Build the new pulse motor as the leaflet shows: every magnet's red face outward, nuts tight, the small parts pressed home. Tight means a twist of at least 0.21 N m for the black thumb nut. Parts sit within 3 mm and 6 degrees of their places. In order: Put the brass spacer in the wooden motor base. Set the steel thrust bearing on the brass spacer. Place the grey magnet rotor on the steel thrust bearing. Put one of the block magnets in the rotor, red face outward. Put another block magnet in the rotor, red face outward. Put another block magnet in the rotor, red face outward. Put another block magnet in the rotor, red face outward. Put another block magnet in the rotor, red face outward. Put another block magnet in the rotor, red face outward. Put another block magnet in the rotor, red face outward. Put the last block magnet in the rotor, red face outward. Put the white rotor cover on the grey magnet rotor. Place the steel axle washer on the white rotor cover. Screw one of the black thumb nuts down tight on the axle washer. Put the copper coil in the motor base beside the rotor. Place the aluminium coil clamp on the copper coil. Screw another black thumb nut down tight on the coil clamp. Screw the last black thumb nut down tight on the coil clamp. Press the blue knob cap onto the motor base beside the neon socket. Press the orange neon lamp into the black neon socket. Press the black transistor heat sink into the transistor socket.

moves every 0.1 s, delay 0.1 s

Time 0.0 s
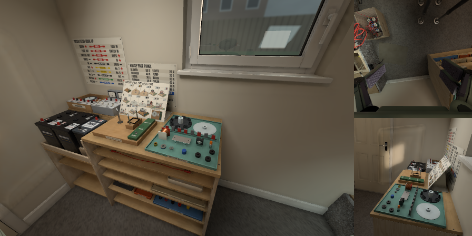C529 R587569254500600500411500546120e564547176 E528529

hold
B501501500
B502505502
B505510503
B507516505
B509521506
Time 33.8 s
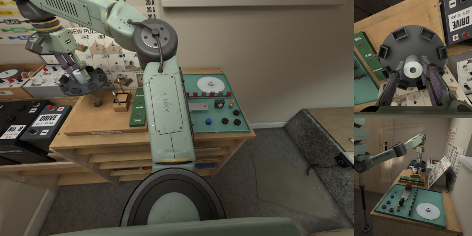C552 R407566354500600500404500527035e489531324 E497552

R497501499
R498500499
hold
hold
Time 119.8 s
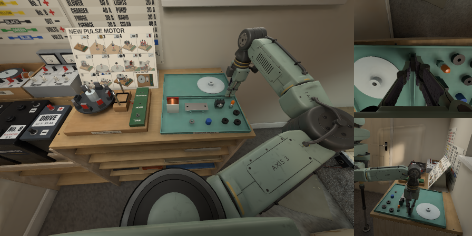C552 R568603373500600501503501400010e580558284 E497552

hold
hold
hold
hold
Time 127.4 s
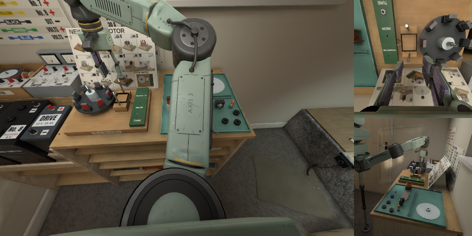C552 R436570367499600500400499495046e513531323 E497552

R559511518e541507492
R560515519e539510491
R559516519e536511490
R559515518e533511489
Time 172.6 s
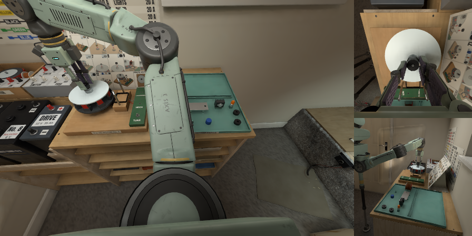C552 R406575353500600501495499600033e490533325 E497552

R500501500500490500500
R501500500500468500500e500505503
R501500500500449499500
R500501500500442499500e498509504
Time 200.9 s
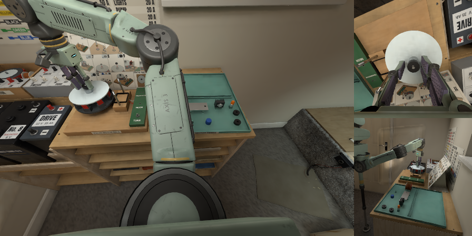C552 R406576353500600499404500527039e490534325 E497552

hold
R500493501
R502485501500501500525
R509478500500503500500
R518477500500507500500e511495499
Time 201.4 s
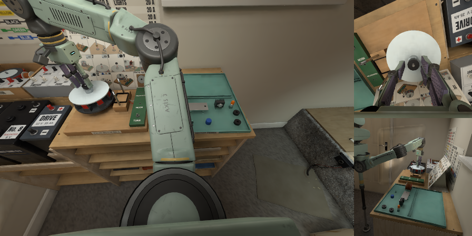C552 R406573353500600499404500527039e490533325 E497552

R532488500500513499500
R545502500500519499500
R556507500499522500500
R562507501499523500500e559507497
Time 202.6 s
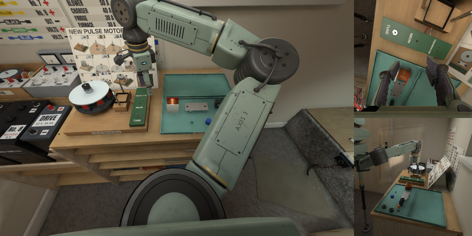C552 R473580352500600500464500593064e551536309 E497552

R541516500499517500500
R530513500500513499500
R519509500500508499500
R512505500500505500500
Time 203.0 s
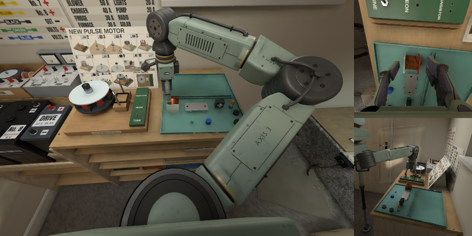C552 R492588352500600500490500600064e564540299 E497552

R507502500500503500500
R505502500500502499500
hold
hold
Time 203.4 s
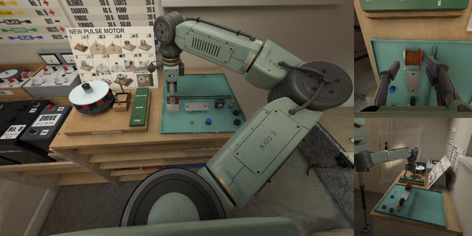C552 R496589352500600500496500600064e566540297 E497552

hold
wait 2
R501507500500501501500
R501515499500502501500
R500518499
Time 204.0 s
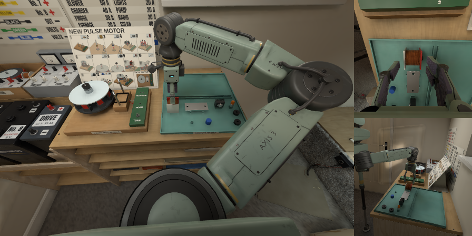C552 R496591352500600500497500600064e567541297 E497552

R499516499
R499509500
R499503500
hold
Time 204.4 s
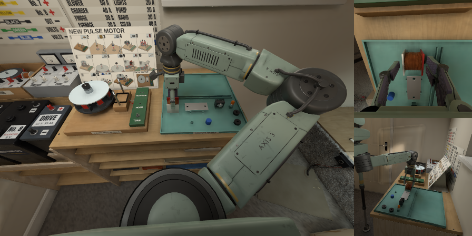C552 R496597352500600499498501600064e568544297 E497552

R500500500500500500474
hold
hold
hold
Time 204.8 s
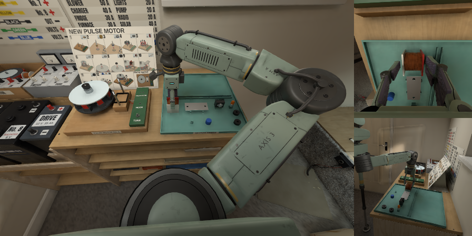C552 R496597352500600500498500600058e568544297 E497552

hold
hold
hold
hold
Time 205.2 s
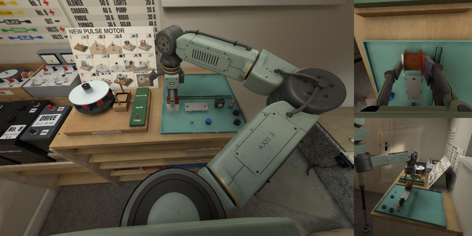C552 R496597352500600500498500600050e568544297 E497552

hold
hold
R499493500e498494499
R498484501500499500500e495490500
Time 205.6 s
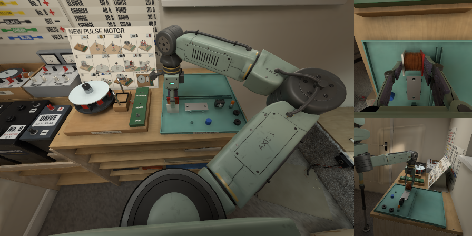C552 R496597352500600500498500600049e568544297 E497552

R492472502500494500500e491488504
R485463502500487500500e486487509
R471464502500477500500e478489518
R457469502500467500500e470493527
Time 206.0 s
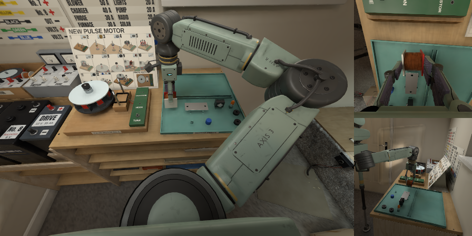C552 R492586352500600499488501599049e564539299 E497552

R449471502500461500500e463495532
R447472502500459500500e459495531
R447472502501458501500e456496529
R446471503501457501500e452496527
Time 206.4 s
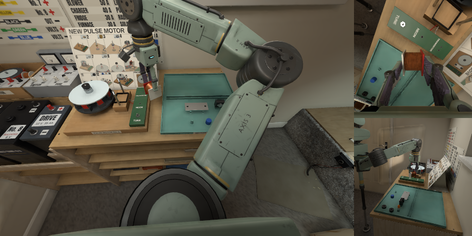C552 R472574353500600499438501578049e548537312 E497552

R449473503500459501500e451495522
R450474502500461501500e450495518
R458480501501468501500e457497513
R464487501501473501500e464498509
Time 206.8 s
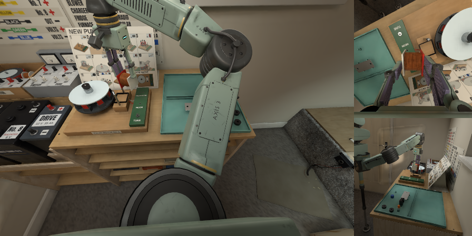C552 R449562354500600498404501526049e526535322 E497552

R474495502501480500500
R481503502501487500500
R491518501500494500500
R498531500
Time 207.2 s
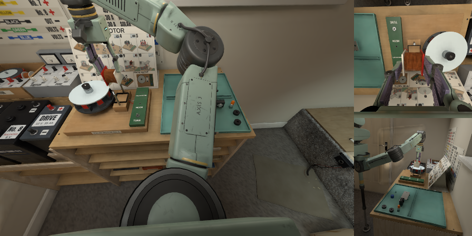C552 R437560355500600499400500495049e514535325 E497552

R501534500e511517505
R500529499e510513503
R500519499e506509502
R500511499e504506501
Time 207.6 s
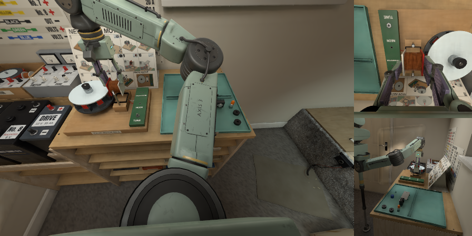C552 R436574355500600499400500493049e517542328 E497552

R500506500e504504500
R500503501
hold
hold
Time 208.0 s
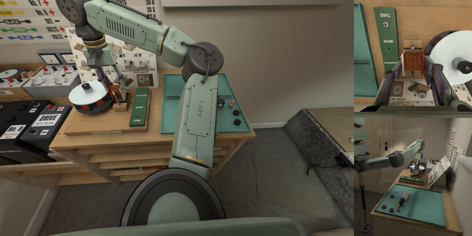C552 R436578355500600499400500493049e518544328 E497552

hold
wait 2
R501500501
R501502502
R501505501
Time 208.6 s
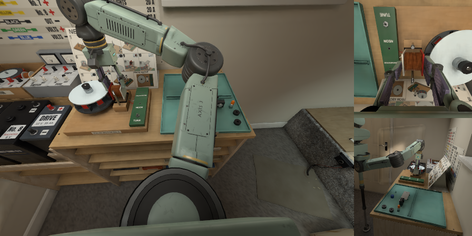C552 R436578355500600499400500493049e518544328 E497552

R501506500
R501504499
hold
hold
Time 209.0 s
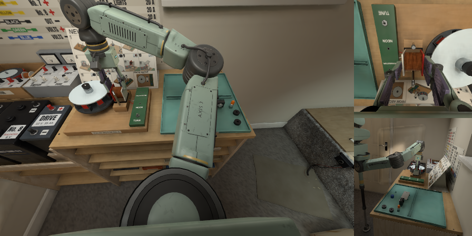C552 R436581355500600499400500493049e518546329 E497552

R500498500500500500500
hold
hold
R500500500
R500501499
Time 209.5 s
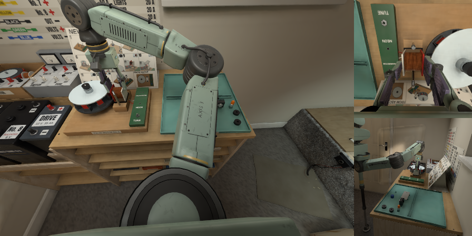C552 R436581355500600499400500494049e519546329 E497552

R500501499
R500501500500500500514
R500500500500500500508
hold
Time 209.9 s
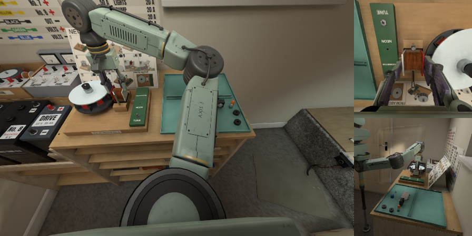C552 R436582355500600499400500494051e519546329 E497552

hold
hold
hold
R501493500
R501484500
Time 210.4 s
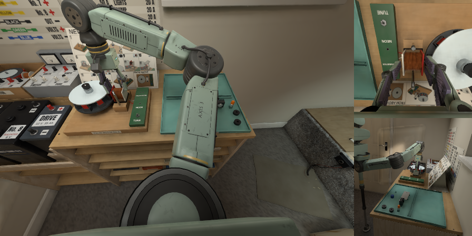C552 R436582355500600499400500493058e519546329 E497552

R501472501
R502464501500498500506e494481494
R510474500500494500500e503486494
R521489499500489500500
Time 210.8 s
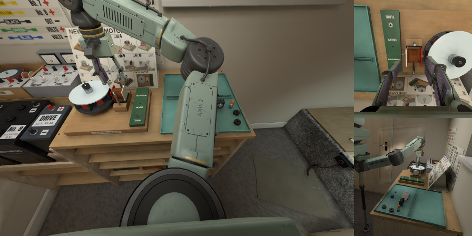C552 R437569356500600499400500491060e517541327 E497552

R535504499500483500500e533502492
R545513498500477500500e545503487
R554518498500474500500e551507483
R560521499500471500500e554509478
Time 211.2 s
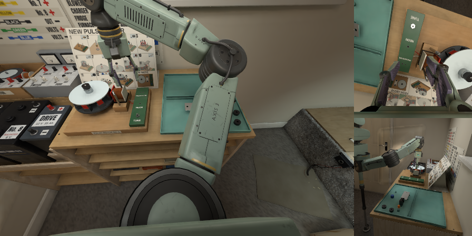C552 R454572355500600500407500463064e530541324 E497552

R560522499499470500500e552505472
R559524498499470500500e549510471
R558524499500470500500e545509468
R558523500500471500500e540508467
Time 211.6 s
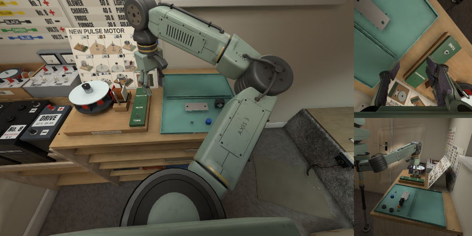C552 R480582354499600500432499427064e553545312 E497552

R561523499500470499500e538506463
R559523498500470500500e534513465
R553521499500473500500e527511468
R549520500499475499500e521506471
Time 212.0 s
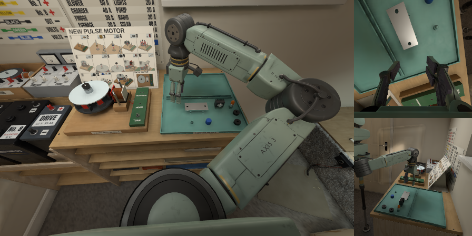C552 R506592354499600500471499404064e570549297 E497552

R539515500500480499500e515507479
R527511500500486500500e511510486
R518508500500490500500e507508491
R512505500500494499500
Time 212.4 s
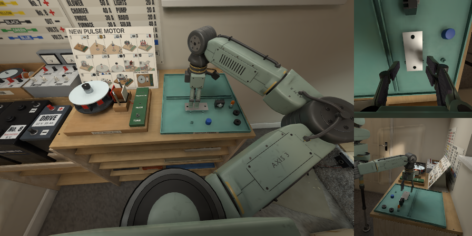C552 R521598354499600499498499400064e578553286 E497552

R508502499500496499500
R505501499
R502501500500499500500
hold
